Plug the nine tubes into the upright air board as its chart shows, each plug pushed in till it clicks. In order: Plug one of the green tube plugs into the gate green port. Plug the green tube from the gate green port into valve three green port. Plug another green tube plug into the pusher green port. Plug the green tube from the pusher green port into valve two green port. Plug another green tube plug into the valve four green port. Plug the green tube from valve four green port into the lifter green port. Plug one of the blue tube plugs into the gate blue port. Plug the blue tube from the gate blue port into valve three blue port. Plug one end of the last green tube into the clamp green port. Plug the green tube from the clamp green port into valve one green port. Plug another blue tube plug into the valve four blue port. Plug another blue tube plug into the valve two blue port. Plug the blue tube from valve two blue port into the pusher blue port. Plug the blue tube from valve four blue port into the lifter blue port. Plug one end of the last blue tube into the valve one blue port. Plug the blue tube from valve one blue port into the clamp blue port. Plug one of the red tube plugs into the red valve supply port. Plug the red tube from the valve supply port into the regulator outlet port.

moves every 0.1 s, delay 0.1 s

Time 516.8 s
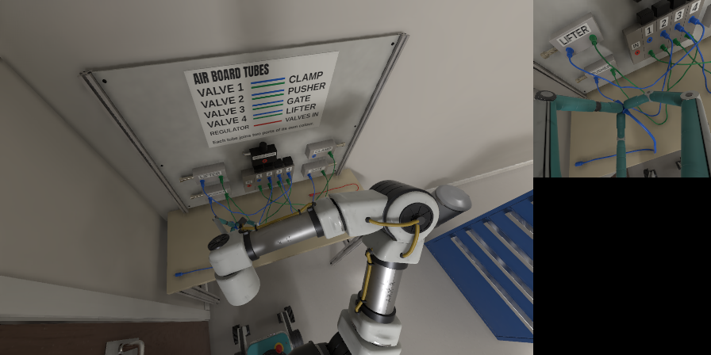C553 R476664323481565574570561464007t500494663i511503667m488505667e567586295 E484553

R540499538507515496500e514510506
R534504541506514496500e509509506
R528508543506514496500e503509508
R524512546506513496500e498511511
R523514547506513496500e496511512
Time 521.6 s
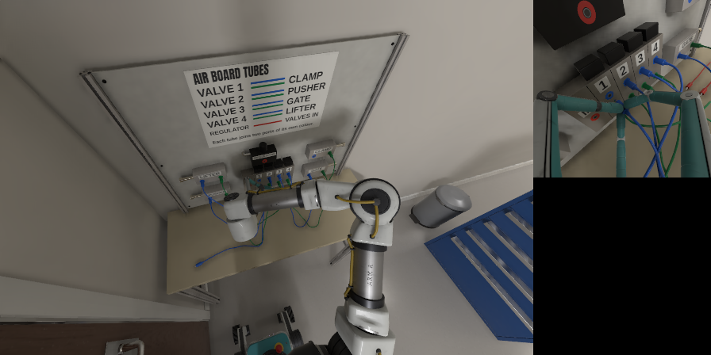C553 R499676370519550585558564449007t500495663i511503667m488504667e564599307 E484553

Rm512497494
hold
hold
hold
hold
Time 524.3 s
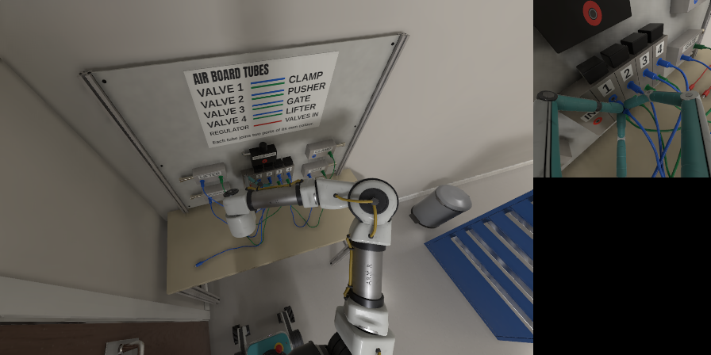C553 R498676373519550584558563449006t500495664i511504668m489505667e564600308 E484553

R498498504502499500500
R498498503506496501500
R498499502509494502500
hold
R498498501505497501500
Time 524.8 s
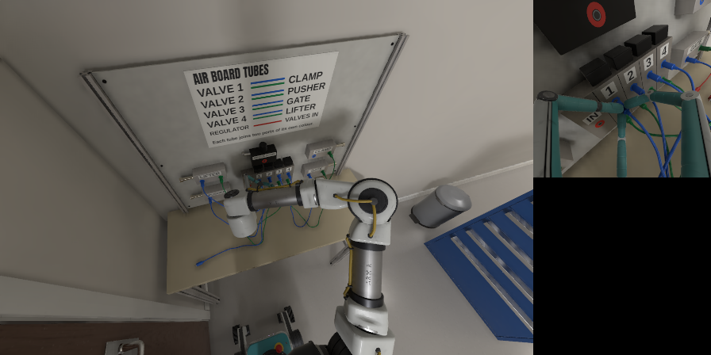C553 R497676375516546587559566454006t500496663i511504668m489505667e564600308 E484553

R498498501502498500500
hold
hold
R498498501505497501500
R498498502509494502500
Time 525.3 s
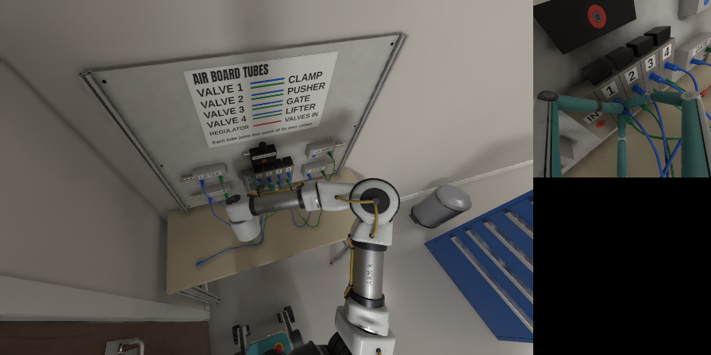C553 R497675375513543589560568458006t500496663i511504668m489506667e565600308 E484553

R499499502512491503500m510496495
R499499502513490503500
R498498502514490503500e506503501
R497498501514490503500i487497493m510496496
R497497501510493502500
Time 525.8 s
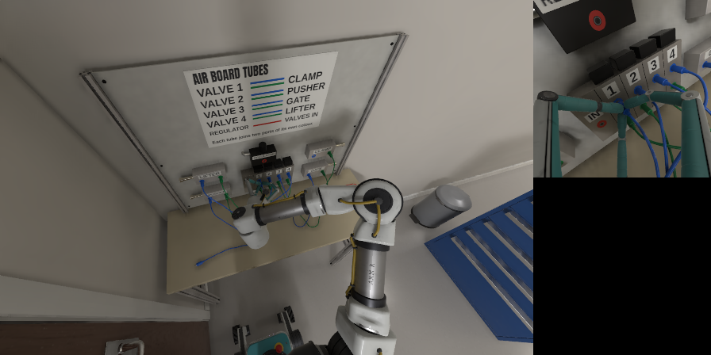C553 R496675376502530595561575475006t500496663i511504667m489506666e567601308 E484553

hold
hold
hold
hold
hold
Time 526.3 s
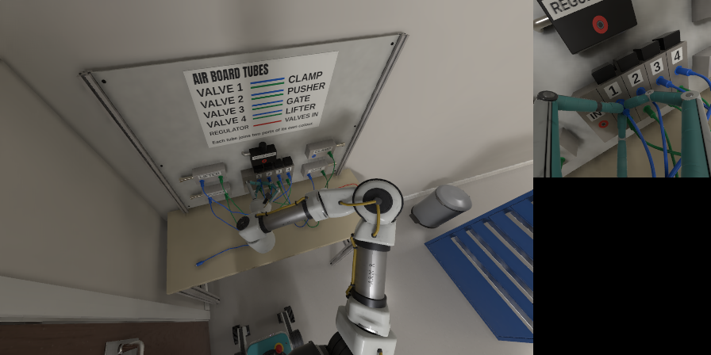C553 R495674376496522598561578486007t500495664i511504667m489506667e568601308 E484553

Ri493498497m505498498
R499499500500499500500i499500500m501500500
R499500499t500499500i501500500m499500500
R500500497499498500500t500498500i501501500m499501500
R502501494498497499500t500497500i502501500m498501500
R503502492498497499500t500496500i502502500m498502500
R504503490498497499500t500492502i504503500m496503500
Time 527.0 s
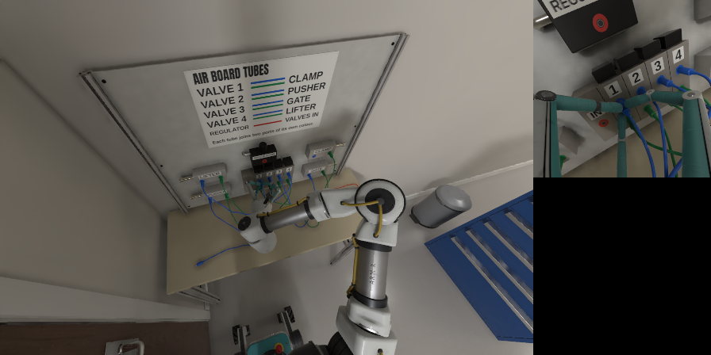C553 R495674375494522597562578486010t500493664i513505668m488507667e570601308 E484553

R503503490498497499500t500492503i502503500m497502501
Rt500494503m499500501
Rt500497502
hold
hold
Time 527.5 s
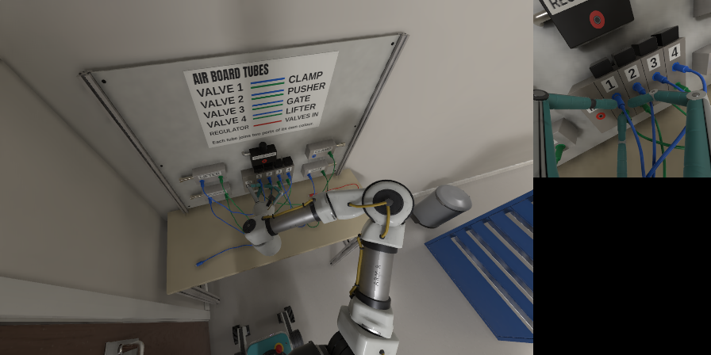C553 R497675373490525596563577487021t500484667i515508668m485509668e573601307 E484553

Rt500499500
hold
hold
R499498498
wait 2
R500498499500500501500t500505500i495498500m505498500
R500497499
Rt500505500m505498500
R500498499t500505500i496497500m505497500
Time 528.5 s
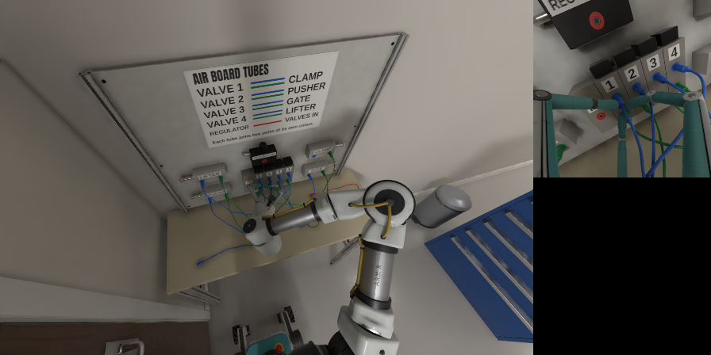C553 R497675373490525596562577486013t500487667i511506668m489507668e573601307 E484553

Rt500505500i496497500m504497500
R499499500t500505500i496497500m504497500
R498498501t500505501i499500500m500500499
R497497503t500503498i495498497m505497497
R496497505t500508495i489494493m511493493
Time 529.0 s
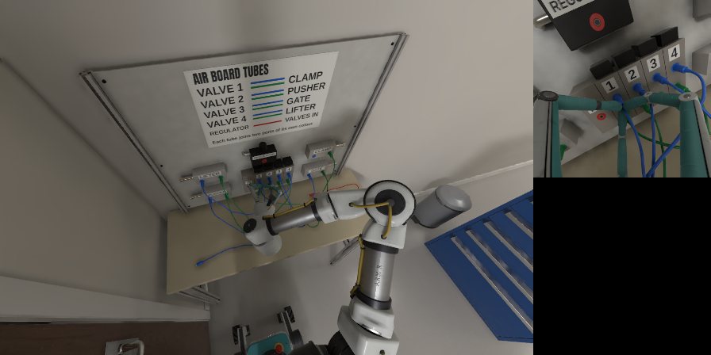C553 R496675373490525596562577486004t500494668i508505668m492505668e574601307 E484553

R496498506t500512491i482490488m518489488
R496497507i481489488m519489488
R495498509t500512492
R496498510
R495498511t500509495i482490489e500501501
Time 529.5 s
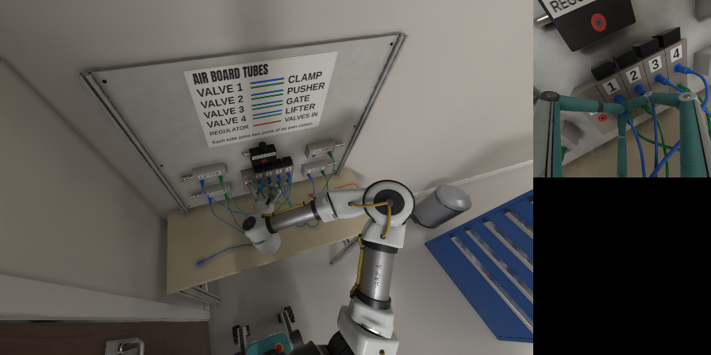C553 R496675375490525596562577486001t500498663i508505667m492505667e573601308 E484553

R496498509
hold
hold
R496499509
R496499511t500503498i488493493m513493493
R496499510501499500500t500492502i499499498m501499498
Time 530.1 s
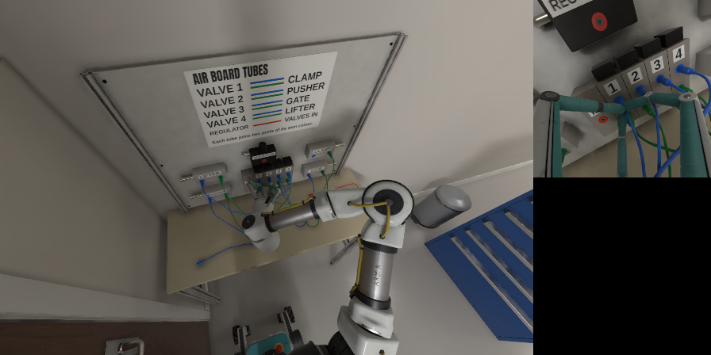C553 R495674376490525596562577486001t500498663i508505666m492505666e572601308 E484553

R497499507t500485505i507504501m493504501
R499499503t500484506i508505503m491505503
R500498499t500482508i509506505m490506505
R501497492t500481509i504502501m496502501
R503498485499501500500t500492503i501500500m500500499e502497497
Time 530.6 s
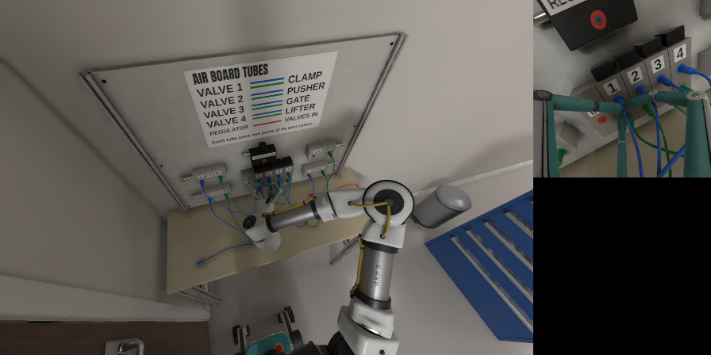C553 R495674376489524596562577488022t500485666i515509668m484509668e573601307 E484553

R505496478497501501500t500502499i499499499m501499499e506494494
R506493477494502503500t500505498
R506491478490503507500t500505499i499500500
R506489479486503510500
R505487479484504513500t500501500
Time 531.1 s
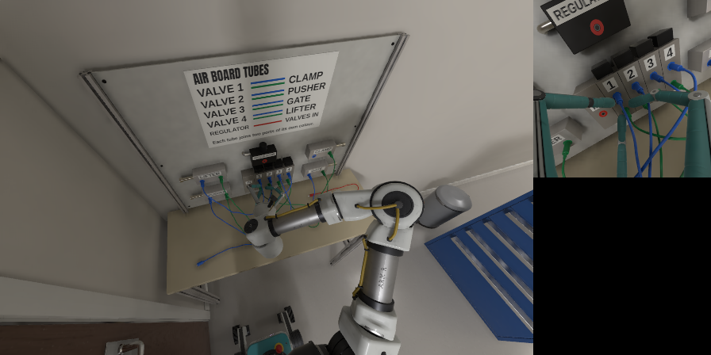C553 R498673369490530595560578482025t500481668i516509667m484509667e577599305 E484553

R505487479484504514500
R505486479484504515500e537504487
R505487479485503516500e538505486
R506486479485503518500
R506486479486503519500
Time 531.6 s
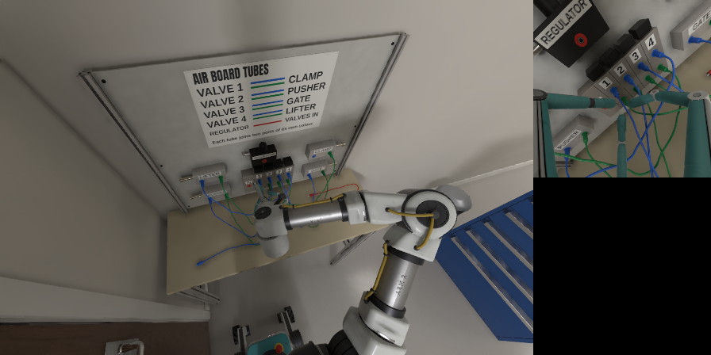C553 R500670360487548587542582461024t500482668i516509668m484509667e590599299 E484553

R507487480487504519500
R506488481489503518500
R504491486493503513500
R502495491
hold
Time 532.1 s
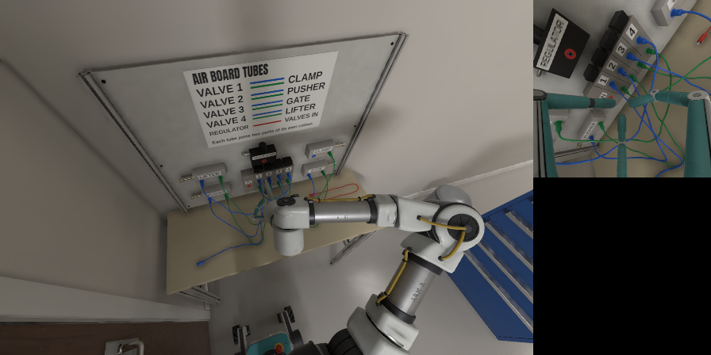C553 R502666352478558578519582445024t500482668i516509668m484509667e604604295 E484553

hold
hold
R497501487499495500500t500503500i498498500m502499501
R493503476498490499500t500505500i496497500m504498501e514507494
R487506471497485499500t500505500i496497500m504498500e516510494
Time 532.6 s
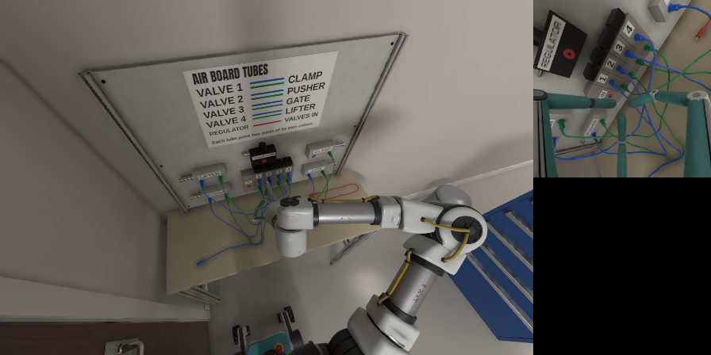C553 R502666349475559577518581444021t500484668i515508667m485509668e606605294 E484553

R480510474497481498500t500502499i498499499m502499499e515513498
R475513479496478498500t500506496i493496496m507496496e514518502
R473515481496477498500t500501500i499500500m502499500e512520505
R472514481496476498500t500499501e509520506
R472514481496476498500e508518506
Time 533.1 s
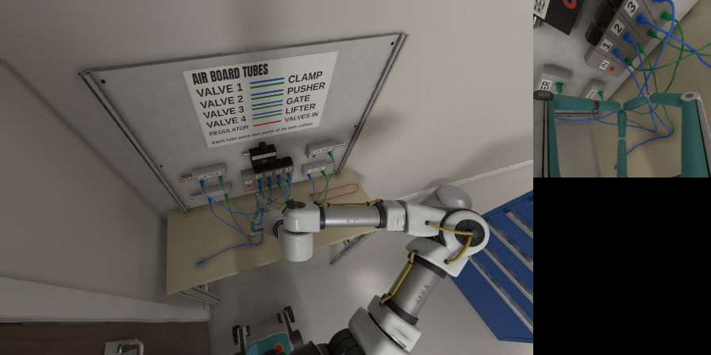C553 R492671339457563565536577448008t500490666i509505666m491505666e610609294 E484553

R472515482496476497500
R472515482496477497500
R472515482497476497500
R472514482497476497500
R472515482498476497500
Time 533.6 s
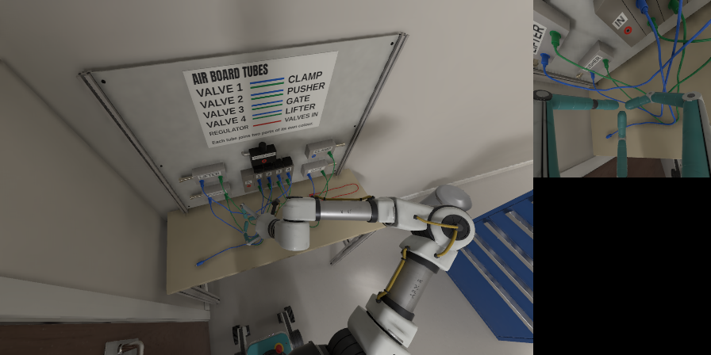C553 R480678331442569544555573459012t500487667i511506667m490506667e609614298 E484553

R472514482498477497500
R472515481498477496500
R472514481498476496500e483515518
R472515481498476496500
R472515482499476496500
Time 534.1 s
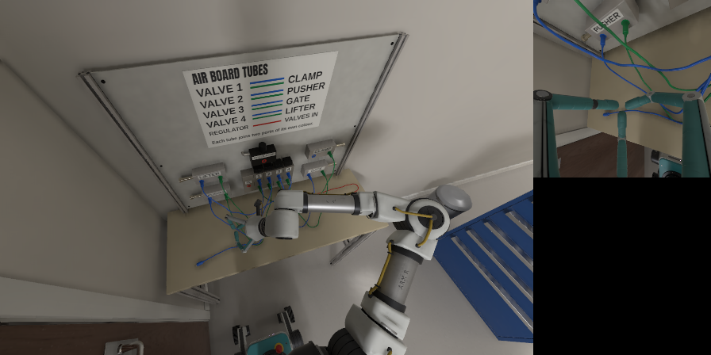C553 R468685322436573521570568478012t500487667i511506667m490506667e603620305 E484553

R472515481499476496500
R471515481499476496500
R471515481500477496500
R472516482500477496500
R472516483501477496500
